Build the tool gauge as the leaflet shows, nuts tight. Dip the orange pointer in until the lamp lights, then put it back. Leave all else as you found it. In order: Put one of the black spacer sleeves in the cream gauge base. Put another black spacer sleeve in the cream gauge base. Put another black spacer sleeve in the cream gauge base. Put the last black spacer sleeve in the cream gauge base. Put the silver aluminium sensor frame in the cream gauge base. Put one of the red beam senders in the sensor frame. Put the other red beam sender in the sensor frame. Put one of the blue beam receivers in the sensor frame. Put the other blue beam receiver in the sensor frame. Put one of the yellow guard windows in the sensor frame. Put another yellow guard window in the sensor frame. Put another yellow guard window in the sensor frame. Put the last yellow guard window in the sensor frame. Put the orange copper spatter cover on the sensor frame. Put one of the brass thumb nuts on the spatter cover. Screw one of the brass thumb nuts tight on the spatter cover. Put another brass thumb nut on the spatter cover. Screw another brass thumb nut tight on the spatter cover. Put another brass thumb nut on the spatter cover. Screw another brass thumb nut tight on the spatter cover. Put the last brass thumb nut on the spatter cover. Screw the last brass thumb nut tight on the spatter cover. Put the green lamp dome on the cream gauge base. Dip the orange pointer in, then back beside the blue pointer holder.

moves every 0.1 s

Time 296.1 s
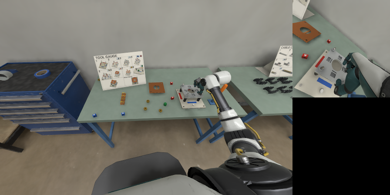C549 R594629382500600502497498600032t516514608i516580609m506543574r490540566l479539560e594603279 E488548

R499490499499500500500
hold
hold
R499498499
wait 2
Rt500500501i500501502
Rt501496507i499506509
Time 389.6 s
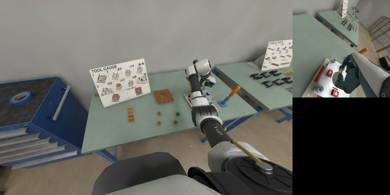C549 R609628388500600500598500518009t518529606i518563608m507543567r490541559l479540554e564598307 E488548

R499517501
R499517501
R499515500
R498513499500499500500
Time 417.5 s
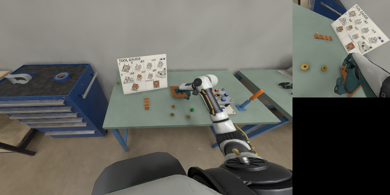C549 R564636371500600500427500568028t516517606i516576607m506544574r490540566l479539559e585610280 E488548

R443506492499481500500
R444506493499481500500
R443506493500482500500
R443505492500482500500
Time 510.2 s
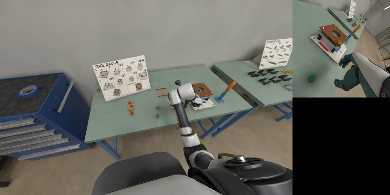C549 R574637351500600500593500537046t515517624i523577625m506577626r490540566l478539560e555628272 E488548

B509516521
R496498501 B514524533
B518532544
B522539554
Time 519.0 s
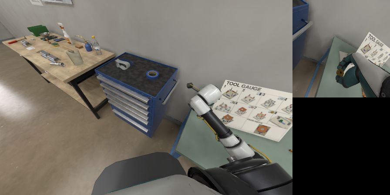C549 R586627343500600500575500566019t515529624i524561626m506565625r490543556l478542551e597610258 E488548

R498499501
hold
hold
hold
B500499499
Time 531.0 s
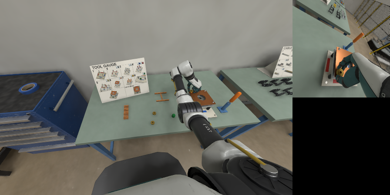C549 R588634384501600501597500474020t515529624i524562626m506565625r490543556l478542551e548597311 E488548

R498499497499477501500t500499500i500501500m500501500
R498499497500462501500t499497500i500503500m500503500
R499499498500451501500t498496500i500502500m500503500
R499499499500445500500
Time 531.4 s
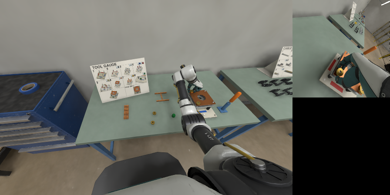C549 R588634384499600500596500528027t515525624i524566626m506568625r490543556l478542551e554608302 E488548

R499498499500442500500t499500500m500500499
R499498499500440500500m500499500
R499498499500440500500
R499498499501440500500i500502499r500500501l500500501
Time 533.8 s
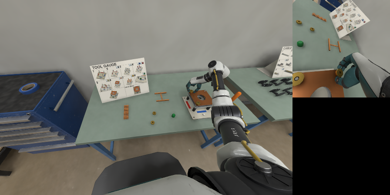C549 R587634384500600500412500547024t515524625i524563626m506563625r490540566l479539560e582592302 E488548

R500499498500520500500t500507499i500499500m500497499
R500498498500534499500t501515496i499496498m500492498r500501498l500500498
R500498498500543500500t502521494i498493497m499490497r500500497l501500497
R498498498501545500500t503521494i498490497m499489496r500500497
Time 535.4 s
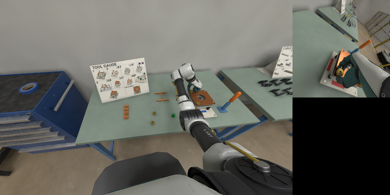C549 R588634384500600501600500491019t514528624i523563625m506562625r490542557l478541552e551604306 E488548

R497497499499530500500
hold
hold
hold
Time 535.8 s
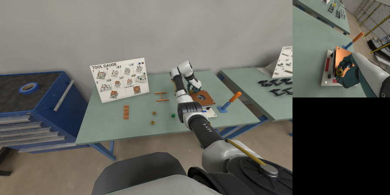C549 R588634384501600500596500473020t514528624i523563625m506562625r490542557l478541552e548597312 E488548

R498497499500497500500t503510497i499494498m500493497
R498497500500492500500t500501500i500499500m500499500
R498498500500477501500t500498500i500502500m500502500
R498498500500462501500t500497500i500504500m500504500
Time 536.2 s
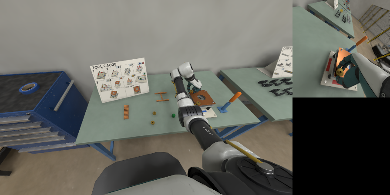C549 R588634384500600500599500486023t514527624i524564626m506564626r490542557l478541552e550601309 E488548

R498498499499451500500t500497500
R498498499499446500500t500498500
R499498498500442500500t499500500
R499498498500441500500t500501500
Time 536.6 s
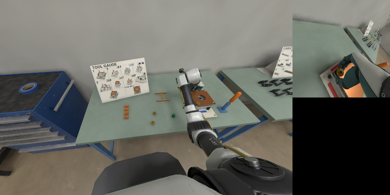C549 R587634384500600500576500564028t514524624i524567626m506567626r490542557l478541552e561613294 E488548

R499498498500440500500i500501500m500501500
R499498499500440501500r500500503l500499504
R499498499500443501500t501500500r500499504l500499503
R499497499500445501500r500497504l501497504
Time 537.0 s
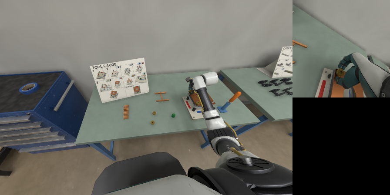C549 R587634384501600499505501600028t514525624i524568626m506568626r490541560l478540555e580611284 E488548

R500498499500448501500r500499505l501498503
R500497499500451502500r500500504l501499503
R500498499500452502500r500501503
R500497500500455501500r500500502l500500502
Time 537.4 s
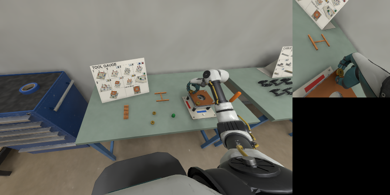C549 R587634384501600500440501580028t515525624i524568626m506568626r490541564l479539558e588601288 E488548

R500498500500458501500r500500502
R499498499500461501500
R498497498500471501500
hold
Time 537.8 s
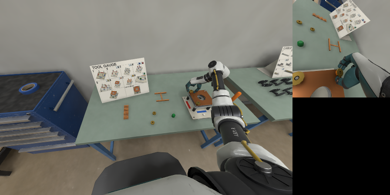C549 R587634384499600500411500546029t515524624i524568626m506568626r490540566l479538559e582592302 E488548

R499497498500497499500
Rt500502500
hold
R499498498t500505500i500495500m501494500
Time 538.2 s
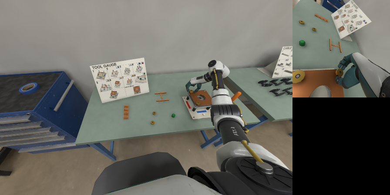C549 R587634384500600500410500543028t515525624i524568626m506568626r490540566l479538559e581591303 E488548

Rt501500500
R499498498501501500500t500499500i500494500m500494500
R499498498501502500500t500499500i500494500m500499500
R500498497500503500500i500496500m500500499
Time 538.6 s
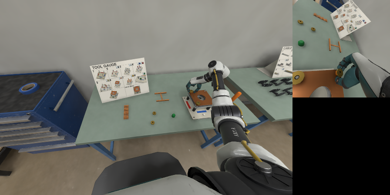C549 R587634384500600501411500545024t515524625i524562626m506563626r490540566l479538559e582592302 E488548

R500498497500503500500t501508499i499497499m500496498r500500499l500501500
R500498498500508500500t501515497i499494497m499492497r500500497l501501498
R500498498500523500500t502521494i498490496m499489496
R500498498500536500500t501516496i499492497m499491497r500500497l501500497
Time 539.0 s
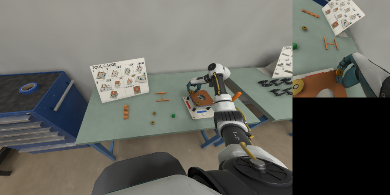C549 R587634384500600500422500563020t514527624i524562625m506562625r490541563l479539557e585595297 E488548

R499498498500543500500t501514496m500492497r500500497
R499498498500546500500t503515496i498491497m500491496l500500498
R499498498501548500500t503517495i498490497m500489496r500500497l500500498
R498498498501549500500t504518495m500489495l500501498
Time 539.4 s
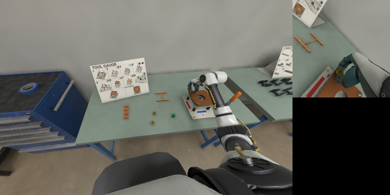C549 R587634384500600500476500597020t514528624i524562625m506563626r490540560l479539554e589604284 E488548

R498498498500551500500r500500497l500501498
R498498498500554500500l500501498
R498498498500557500500
R498498498500559500500i498489496r499501498l500501498
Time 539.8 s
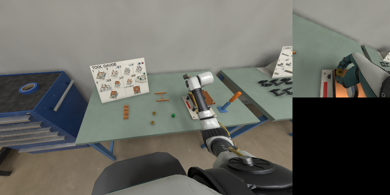C549 R587634384499600501550500587020t514528624i524562626m507563625r490540558l479541552e575613285 E488548

R498498498499560500500
R498498499499560499500
R498497499499561499500r500502499
R497497499499556499500
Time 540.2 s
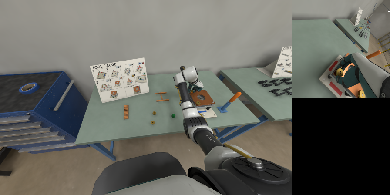C549 R588634384499600501598501522020t514528624i524562625m507562625r490542556l478541551e556611299 E488548

R497497499499552500500
R497497499499543500500
R497497498499526500500
hold
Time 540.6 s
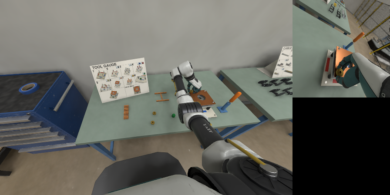C549 R588634384500600500597500474020t514528624i524562625m507562625r490543556l478541551e549597311 E488548

hold
R497497499500497500500t503516495i498491497m499490496
R497497499500491500500t501507498i499496499m500495498
R497497499500477500500t500499500i500501500m500501500
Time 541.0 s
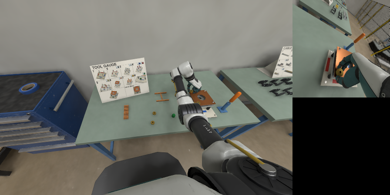C549 R588634384500600500598500480021t515527624i524563625m506563625r490543556l478541551e549599310 E488548

R498497499500462500500t499497500i500502500m500503500
R498497499500451500500t499496500i500503500m500503500
R498498499500446500500
R499498499500442500500t500499500
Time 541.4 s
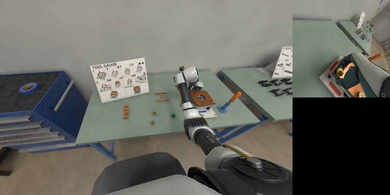C549 R588634384500600500592500538028t514524624i524566626m506567626r490543556l478541551e557611298 E488548

R499498499500441500500t500501500
R499498499501441500500m500500499
R499498499501441500500i500501500m500502500r500500501l500500501
R499498499500442501500
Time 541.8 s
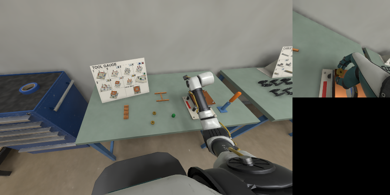C549 R587634384501600500524500597028t514524624i524567626m506568625r490543556l478541551e576613285 E488548

R499498499500445501500i500501500m500501500r500498502l501499502
R499498499500449501500t501501500r500498504l501499504
R500498499500451501500i499501500l500499504
R501497500500452501500l500499503
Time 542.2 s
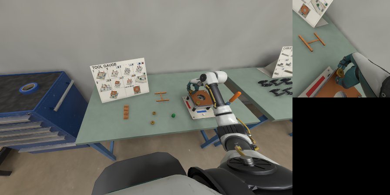C549 R587634384501600500454501589028t515525624i524568626m506568625r490541560l478540555e588604285 E488548

R501497499500455501500r500500502
R500498499500458501500r500500502l500500502
R499498499500460501500r500500502
R498497499500471501500r500500502l500500502
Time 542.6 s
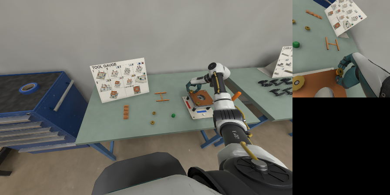C549 R587634384500600500413500549028t515525624i523568626m506568625r490541563l478540557e584594299 E488548

R497497498500486500500r500500502
Rr500500502
Rr500500502l501500501
hold
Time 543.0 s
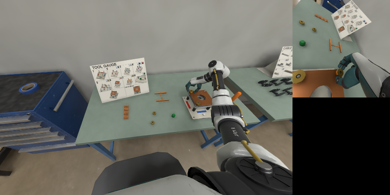C549 R587634384500600500410500543028t515525624i523568626m506568625r490541565l479540559e582591302 E488548

R499498499t500505500i500494500m500495500
R499498500500501500500
R499497499500502500500t500499500i500494500m500495500
Rt500502500i500498500m500499500
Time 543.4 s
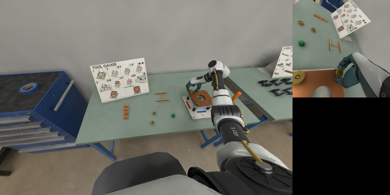C549 R587634384500600500411500545024t515525625i524563626m506564626r490541566l479540559e582591302 E488548

R500498498501502500500t500511497i499496498m500497498r500500499l500500499
R500498498500503500500t501519495i499493497m500494497r500500497l500500497
R500498499500508500500t501522493i499490496m499492496
R500498499500523499500r500500497l501500498
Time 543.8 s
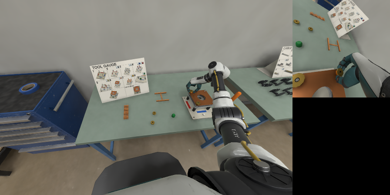C549 R587634384500600500415500553020t515528624i524563625m506563624r490541563l479540557e583593301 E488548

R499498499500536499500i498490497m499492497r500500497l501501498
R498497498501543500500t502519494l501501498
R499497499501546501500r500500497l500500498
R498497499501547500500l500500498
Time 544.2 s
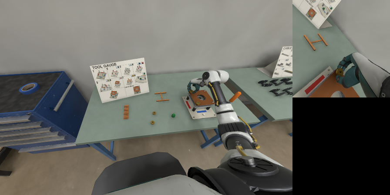C549 R587634384500600500460500592020t514529624i524563625m505563624r490541559l479540554e589602287 E488548

R498498499501549500500r500501497l500500498
R498498499501551500500
R499497500500553500500i498489497l500501498
R499498500500557500500t504519494r499501499
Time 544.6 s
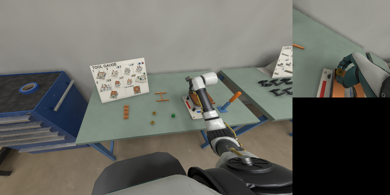C549 R587634384500600500531500595019t514529624i524563625m505563625r490541557l479541552e580612284 E488548

R499498500500559500500
R499498499499559500500
R499498499499559500500r500501499
R499498499499560500500
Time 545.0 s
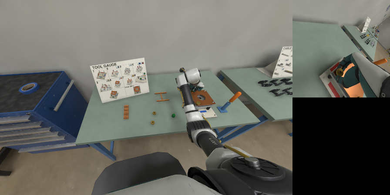C549 R588634384499600501591500541019t514528624i524563626m505563624r490542556l478541551e560613295 E488548

R499497499499556499500
R498497499499550500500
R498497499499543500500
R498497498499526500500
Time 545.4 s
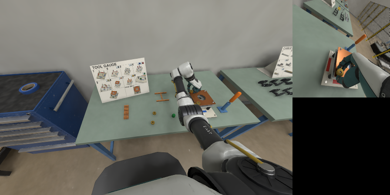C549 R588634384500600501598500481019t514529624i524562626m505563625r490543556l478541551e549600309 E488548

R498497498499510500500
hold
hold
R499496499499497500500t504514496i499492497m501494498
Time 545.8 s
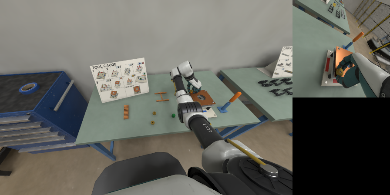C549 R588634384500600500596500473019t514529624i524563626m505563625r490543556l478541551e548597311 E488548

R499496499500492500500t501504499i500498499m500498499
R499496499500478500500t499499500i500501500m500501500
R499496499500463501500t499497500i499503500m499503500
R499497499500452500500t499497500m500503500
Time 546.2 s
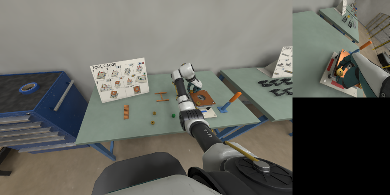C549 R588634384500600500599500510025t514526624i524566626m505566625r490543556l478541551e551605305 E488548

R499498498500446500500
R500499498500442500500i500502500r500500501
R500498498500441500500t501500500i500502500r500498503l501498503
R499498499500441500500m501500500r500498506l500498505
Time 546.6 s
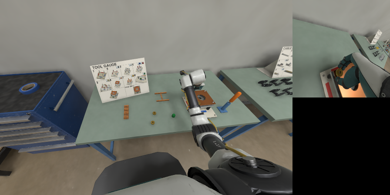C549 R588634384501600500562500579028t514525624i523568626m505568625r490541558l479540553e566614291 E488548

R499498499500441500500m501501500r500499504
R499499499500442501500
R499498498500446501500r500500502l501500502
R499498498500448501500
